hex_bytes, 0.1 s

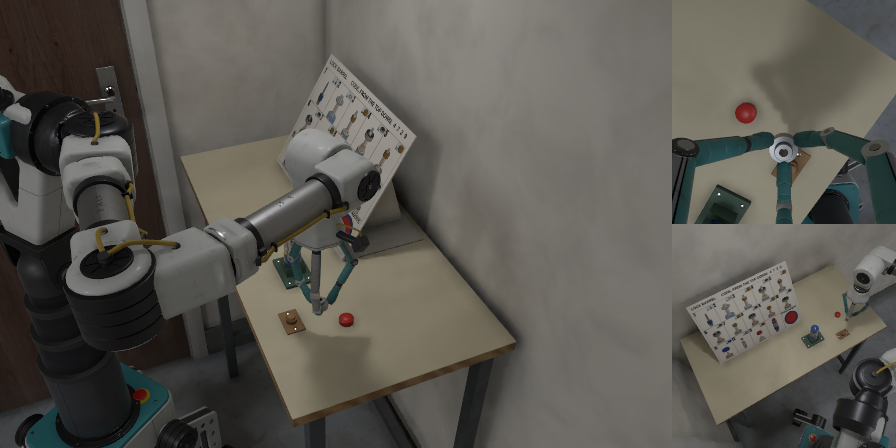R -25 794 804, 0 100 0, -92 0 -40, 22, tips 0 -18 199, 15 8 199, -15 9 199. Base. Camera 875, 0 61 79, 100 0 0

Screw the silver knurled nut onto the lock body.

7C07F17D57F97FE715F58800800800800800800800800800800800800
